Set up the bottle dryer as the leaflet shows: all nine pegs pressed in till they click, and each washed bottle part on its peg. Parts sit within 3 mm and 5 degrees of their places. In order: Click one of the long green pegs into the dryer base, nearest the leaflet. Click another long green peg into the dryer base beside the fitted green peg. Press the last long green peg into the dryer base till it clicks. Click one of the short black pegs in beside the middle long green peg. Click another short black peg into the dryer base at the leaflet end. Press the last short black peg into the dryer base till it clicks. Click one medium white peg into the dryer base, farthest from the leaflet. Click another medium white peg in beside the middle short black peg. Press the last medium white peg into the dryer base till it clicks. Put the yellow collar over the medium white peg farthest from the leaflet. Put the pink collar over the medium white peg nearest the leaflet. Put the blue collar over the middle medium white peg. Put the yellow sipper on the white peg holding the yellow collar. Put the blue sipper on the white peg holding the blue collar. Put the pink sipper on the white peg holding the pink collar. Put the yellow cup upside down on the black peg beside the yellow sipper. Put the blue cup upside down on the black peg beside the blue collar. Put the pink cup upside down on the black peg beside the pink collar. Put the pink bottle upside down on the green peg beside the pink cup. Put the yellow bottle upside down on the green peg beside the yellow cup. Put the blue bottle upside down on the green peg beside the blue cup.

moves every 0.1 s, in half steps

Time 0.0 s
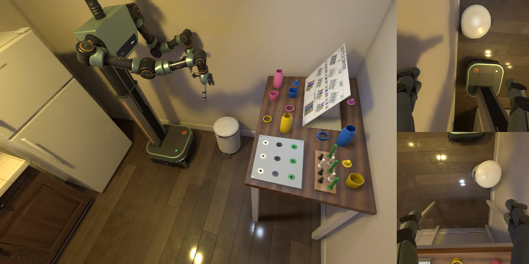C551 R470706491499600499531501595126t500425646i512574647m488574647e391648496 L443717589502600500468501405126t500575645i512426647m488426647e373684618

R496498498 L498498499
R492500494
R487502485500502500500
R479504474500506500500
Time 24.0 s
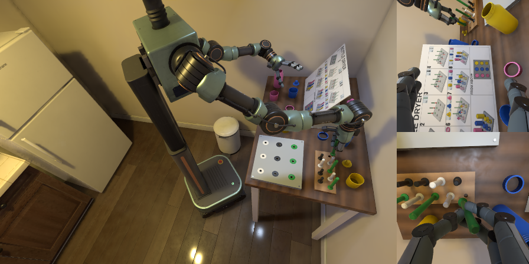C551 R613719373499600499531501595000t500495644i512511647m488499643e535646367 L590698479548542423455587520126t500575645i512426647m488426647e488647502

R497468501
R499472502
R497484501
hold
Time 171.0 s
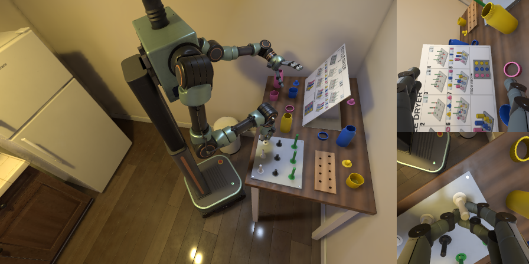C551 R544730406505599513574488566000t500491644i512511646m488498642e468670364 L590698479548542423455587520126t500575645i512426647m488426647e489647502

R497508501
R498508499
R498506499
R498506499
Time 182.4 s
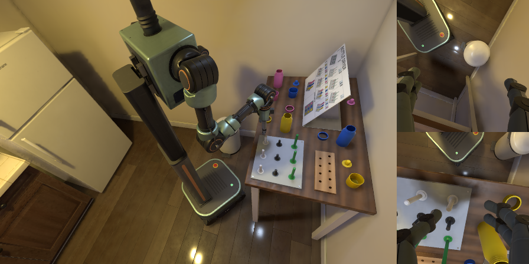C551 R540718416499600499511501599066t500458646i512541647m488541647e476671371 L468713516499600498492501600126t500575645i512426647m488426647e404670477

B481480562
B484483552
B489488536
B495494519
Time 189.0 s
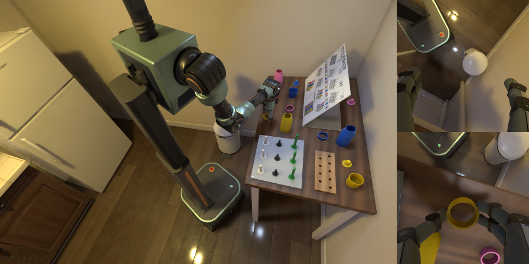C551 R553735447496600503498497600042t500469645i512528647m488528646e499668391 L453714511499600498478502598126t500575645i512426647m488426647e393671461

R487446449
R486450442
R485458439
R484466437
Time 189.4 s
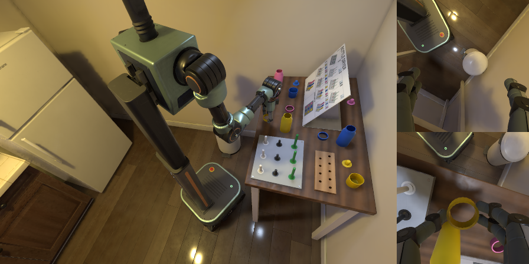C551 R550725435496600503498497600042t500469645i512528647m488528646e495671380 L453714511499600498478502598126t500575645i512426647m488426647e393671461

R481480433
R479492432
R479500430
R479500430
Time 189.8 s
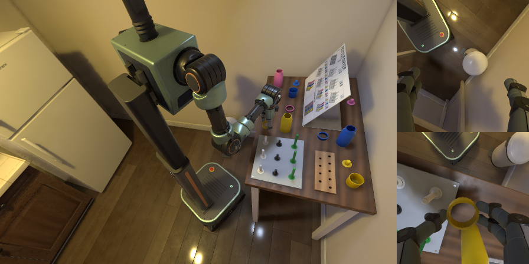C551 R546724421496600503497497600042t500469645i512528647m488528646e492671365 L453714511499600498478502598126t500575645i512426647m488426647e393671461

R477500429
R477498429
R477498429501498503500
R476500426
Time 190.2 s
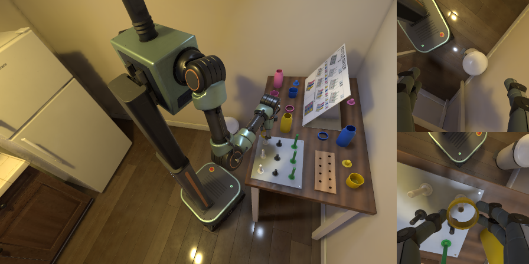C551 R541724405495600503497497600042t500469645i512528647m488528646e492666345 L453714511499600498478502598126t500575645i512426647m488426647e393671461

R478500427500500500500
R478498427
R479496430
R477494429
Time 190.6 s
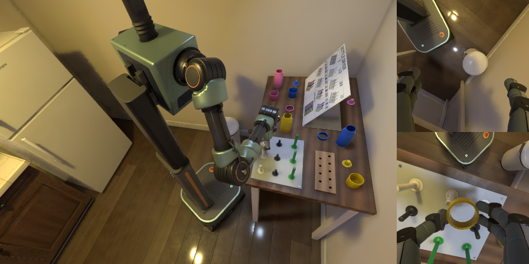C551 R537723390496600503497497600042t500469645i512528647m488528646e495654324 L453714511499600498478502598126t500575645i512426647m488426647e394671461

R478496431
R478498431
R476500431
R475502432
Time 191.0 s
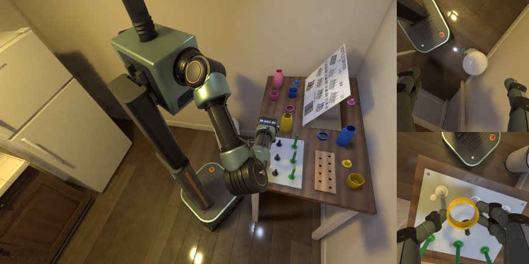C551 R532723374496600503497497600042t500469645i512528647m488528646e505633307 L453714511499600498478501598126t500575645i512426647m488426647e394671461

R475504432
R477510438
R484528459
R494546484
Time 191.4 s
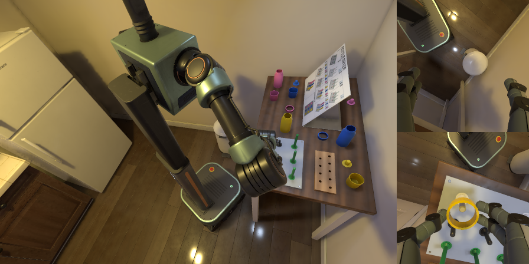C551 R528728364495600503497497600042t500469645i512528647m488528646e514618302 L453714511499600498478501598126t500575645i512426647m488426647e394671461

R495552496
R495550497500498500500
R496544500
R499532502
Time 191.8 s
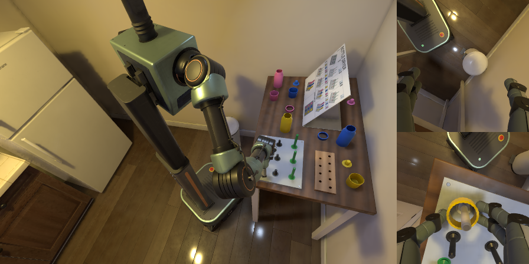C551 R527739363495600503496497600042t500469645i512528647m488528646e497633305 L452714511499600498478501598126t500575645i512426647m488426647e394671461

R499520502
hold
hold
hold
hold
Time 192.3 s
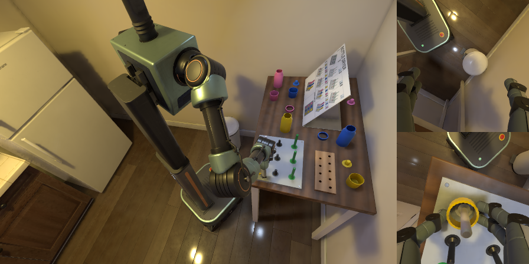C551 R528741363495600503496497600042t500469645i512528647m488528646e495636307 L453714511499600498478501598126t500575645i512426647m488426647e394671461

R499500502
R497502505
R497502505
R499504502
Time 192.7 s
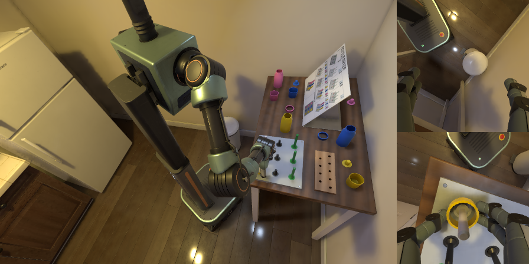C551 R527741364495600503496497600042t500469645i512528647m488528646e494637308 L453714511499600498478501598126t500575645i512426647m488426647e394671461

R497504501
R497504501
R498504499
R500506500
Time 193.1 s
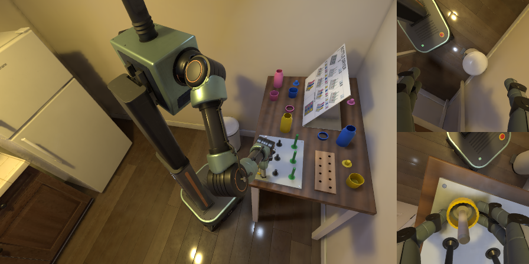C551 R527742364495600503496497600041t500469645i512528647m488528646e493639308 L453714511499600498478501598126t500575645i512426647m488426647e394671461

R500498500
hold
hold
hold
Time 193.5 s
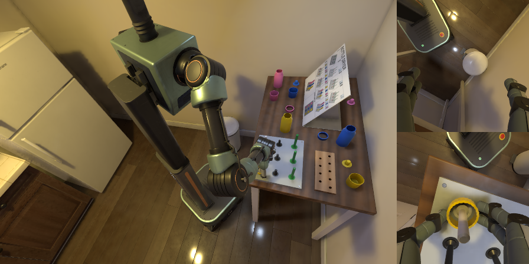C551 R528742364495600503496497600041t500469645i512528647m488528646e493639308 L453714511499600498478501598126t500575645i512426647m488426647e394671461

R497498501
hold
Rt500508499i500494499m500494499
Rt500502500i500498500m500498500
Rt500499500i500501500m500501500
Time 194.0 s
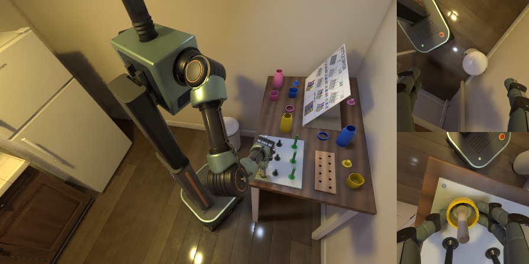C551 R527742364495600503496497600043t500468645i512528647m488528647e493639308 L453714511499600498478501598126t500575645i512426647m488426647e394671461

Rt500498500i500502500m500502500
Rt500497500i500504500m500504500
Rt500496500i500505500m500505500
Rt500492500i500508500m500507500
Rt500492500m500506500
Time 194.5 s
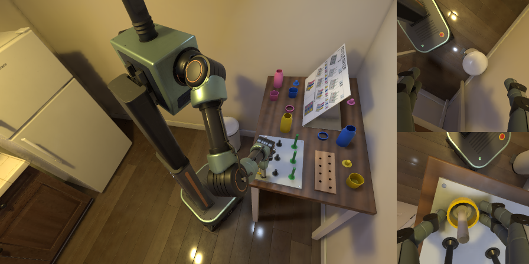C551 R527742364495600503496497600053t500464645i512534647m488534647e493639308 L453714511499600498478501598126t500575645i512426647m488426647e394671461

Rt500493500
Rt500495500
hold
Rt500499500
hold
Rt500501500
Rt500502500
R497496501
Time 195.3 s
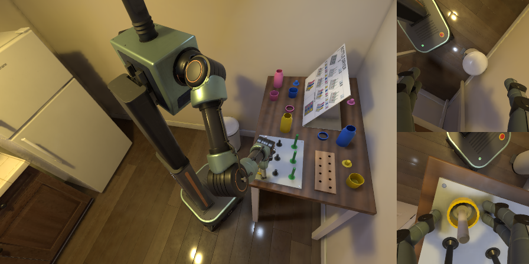C551 R527742364495600503496497600063t500457645i512538647m488537647e493638308 L453714511499600498478501598126t500575645i512426647m488426647e394671461

R499486502t500503500
R500472500t500503500
R498454499t500503500
R500442504
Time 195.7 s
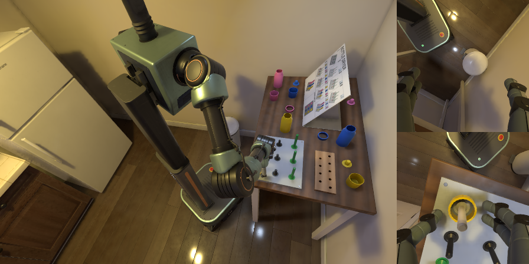C551 R527736364495600503496497600060t500460645i512538647m488537647e498633305 L453714511499600498478501598126t500575645i512426647m488426647e394671461

R507434519
R515436538
R524452561
R533472574m500501500
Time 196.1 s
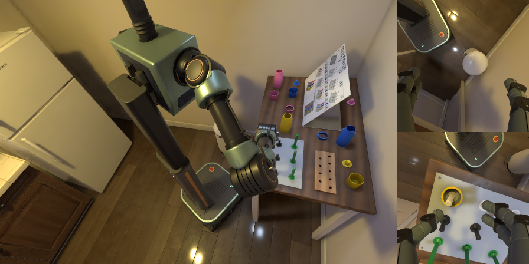C551 R531724372495600503496497600059t500461645i512538647m488537647e509627305 L453714511499600498478501598126t500575645i512426647m488426647e394671461

R533478578
R532476576498498499500t500499500i500501500m500502500
R535476575497496496500m500501500
R538476578497494496500t500498500i500502500m500502500
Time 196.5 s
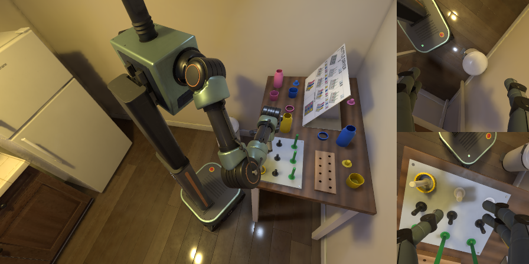C551 R538720387496600502495497600060t500461645i512538647m488538647e502649319 L453714511499600498478501598126t500575645i512426647m488426647e394671461

R538476578497494496500
R536478577497496496500t500498500i500502500m500502500
R536478577497496496500
R536476577497494496500
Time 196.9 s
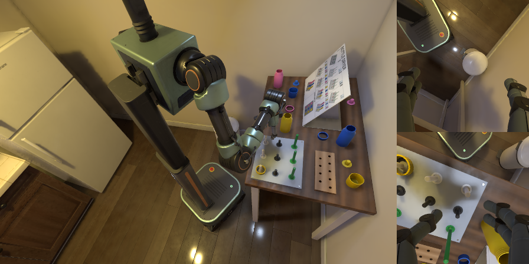C551 R546715404497600500492499600064t500459645i512540647m488540647e500665343 L453714511499600498478501598126t500575645i512426647m488426647e394671461

R539478576499494497500t500499500
R544480575498494499500
R548482570498494499500
R551484569501494498500
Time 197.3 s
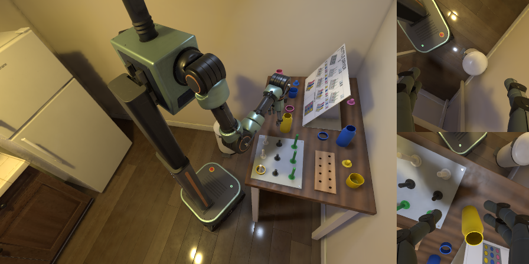C551 R556711420498600499487501599065t500458645i512540647m488540647e504669367 L453714511499600498478501598126t500575645i512426647m488426647e394671461

R554488568501492498500
R552490567501492498500
R552490567501494498500
R552490567501494498500
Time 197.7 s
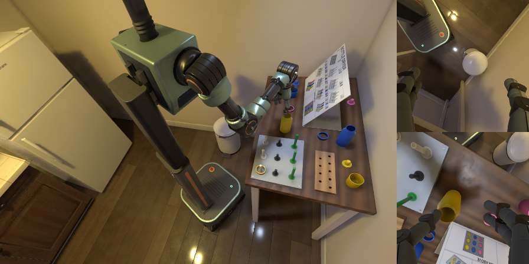C551 R569709437499600499481501598065t500458645i512540647m488540647e513666385 L453714511499600498478501598126t500575645i512426647m488426647e393671461

R553488570500492500500
R555486571500492500500
R552486567501494498500
R551486565501494498500
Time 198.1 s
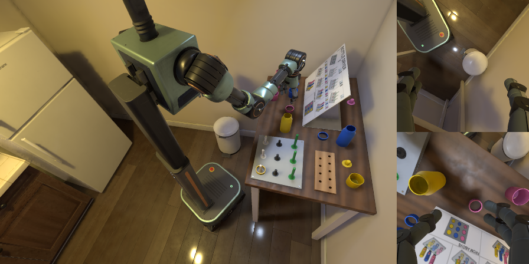C551 R581706453498600498476501597065t500458645i512540647m488540647e523657400 L453714511499600498478501598126t500575645i512426647m488426647e393671461

R544488557501494498500
R537490547501494498500
R525492535
R516492523
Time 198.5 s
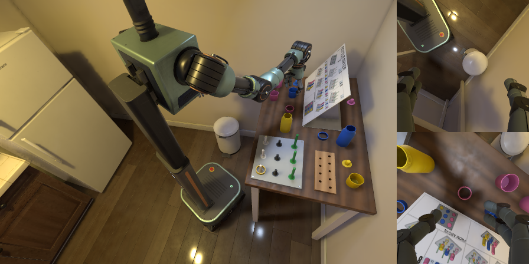C551 R589705463499600498472502596065t500458645i512540647m488540647e531646411 L453714511499600498478501598126t500575645i512426647m488426647e393670461

R506496510
hold
hold
hold
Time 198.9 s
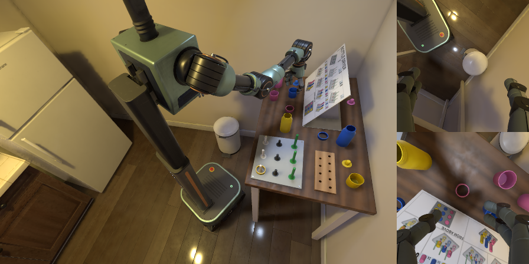C551 R591704465499600498472501596065t500458645i512540647m488540647e532644412 L453714511499600498478501598126t500575645i512426647m488426647e393670461

hold
L498500499
R498506499e502506501 L498508499e504510502
R498520499e502520501 L499520497e504524502
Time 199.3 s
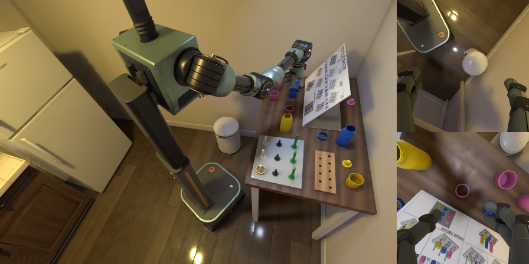C551 R591706465499600498472501596065t500458645i512540647m488540647e532645412 L453715511499600498478501598126t500575645i512426647m488426647e393671461

R498534499500498500500e502534501 L499534497e504538502
R499546497e502540501 L498546499e502542501
R499552497e502540501 L498552499e503542499
R498544499e502540501 L498546499e502542501
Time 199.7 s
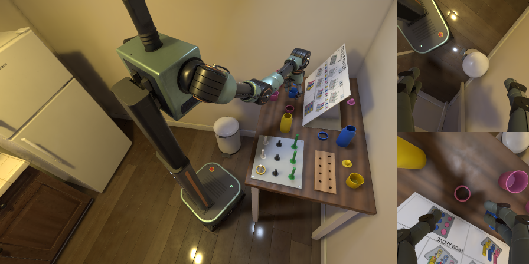C551 R591717465499600498471501596065t500458645i512540647m488540647e533653412 L453726511499600498478502598126t500575645i512426647m488426647e393680460

R498538499e502540501 L499542497e502542501
R498540499e502540501 L498540499e502542501
R499542497e502540501 L498542499e504544502
R499540497e502540501 L498542499e504544502
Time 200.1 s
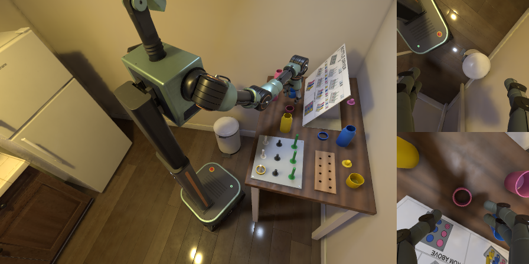C551 R591726465499600498471501596065t500458645i512540647m488540647e533663412 L453735511499600498478501598126t500575645i512426647m488426647e393689460

R499540497e502540501 L499540497e504542502
R496536498e500540500 L499536497e504542502
R496526498e500540500 L498526499e505542504
R498510499 L498512499
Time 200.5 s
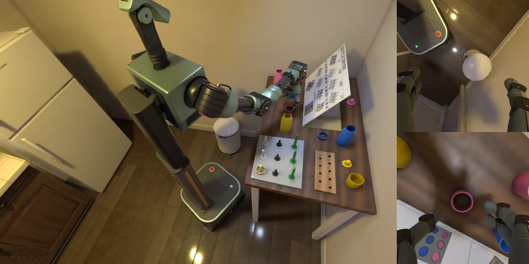C551 R591733465499600498471501596065t500458645i512540647m488540647e532672412 L453742511499600498478501598126t500575645i512426647m488426647e393698461

hold
hold
hold
hold
R499504497
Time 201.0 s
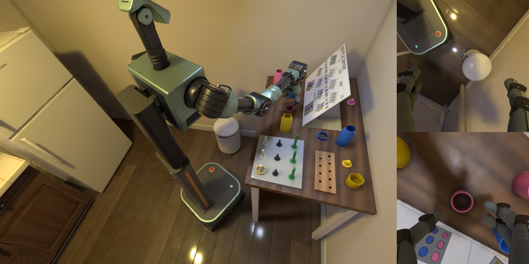C551 R591733465499600498471501596065t500458645i512540647m488540647e533673412 L453742511499600498478501598126t500575645i512426647m488426647e393699461

R499508497
R500512496
R498518495501500498500
R498524495
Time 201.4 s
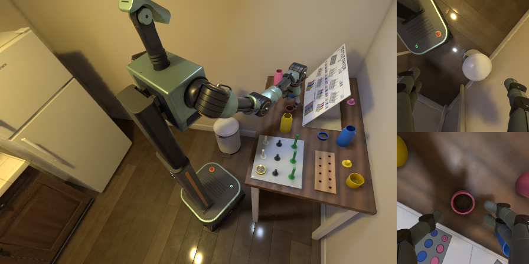C551 R591735465499600498471501596065t500458645i512540647m488540647e532673412 L453742511499600498478502598126t500575645i512426647m488426647e393699461

R500526496t500501500i500499500m500499500
R502528496
R499528497
R499526497t500501500
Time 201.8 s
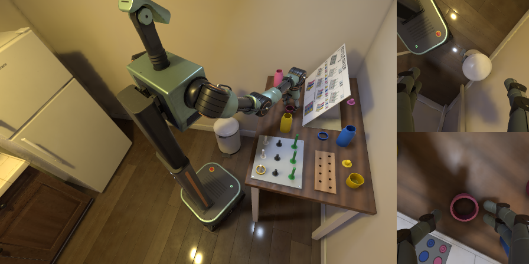C551 R591743464499600498471501596064t500459645i512540647m488540647e533672412 L453742511499600498478502598126t500575645i512426647m488426647e393699461

R498520499
R496514498
R498508499
R498504499
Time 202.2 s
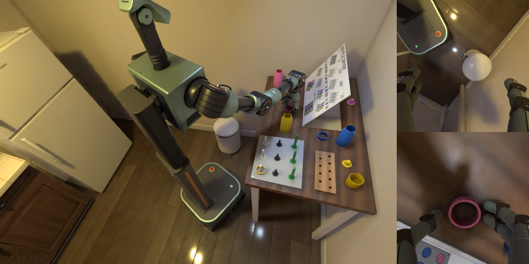C551 R591747464500600498471501596063t500459645i512540647m488540647e534671413 L453742511499600498478502598126t500575645i512426647m488426647e393699461

hold
hold
Rt500504500i500496500m500496500
Rt500505500i500495500m500495500
Rt500505500i500495500m500495500
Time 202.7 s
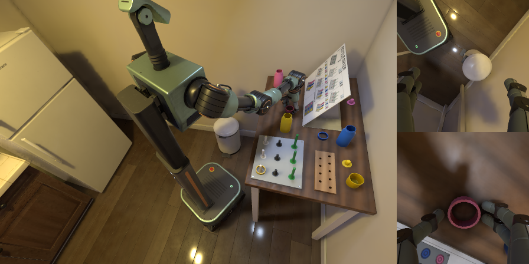C551 R591747465500600499471501596056t500463645i512536647m488536647e534671413 L453742511499600498478502598126t500575645i512426647m488426647e393699461

Rt500505500i500495500m500495500
Rt500505500i500495500m500495500
Rt500505500i500495500m500495500
Rt500505500i500494500m500495500
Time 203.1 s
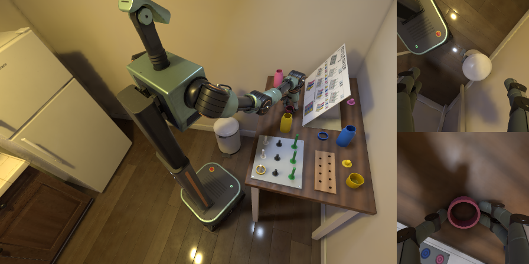C551 R591747465500600499471501596046t500468645i512531647m488531647e534671413 L453742511499600498478502598126t500575645i512426647m488426647e393699461

Rt500505500i500494500m500495500
Rt500500499i500494500m500499500
Rt500504499i500497499m500497499
Rt500509498i500495498m500494498
Rt500513497i500493498m500492498
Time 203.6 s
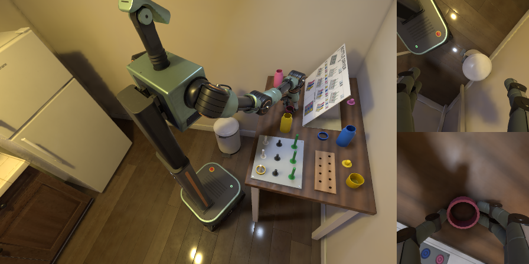C551 R591747465500600499471501596043t500469645i512529647m488529646e534671413 L453743511499600498478502598126t500575645i512426647m488426647e393699461

Ri500492498
Rm500492498
hold
hold
R496494498 L498494499
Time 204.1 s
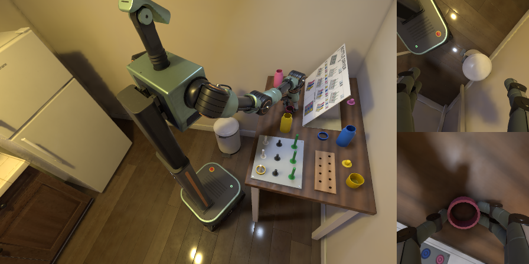C551 R591747464500600499471501596042t500470645i512529647m488529646e534671413 L453742511499600498478502598126t500575645i512426647m488426647e393699461

R496482498e502484501 L498482499e504486502
R499466497e504464502 L500466500e504468502
R499450497e502456501 L501454498e504458502
R497442496e500456500 L499444497e505458504
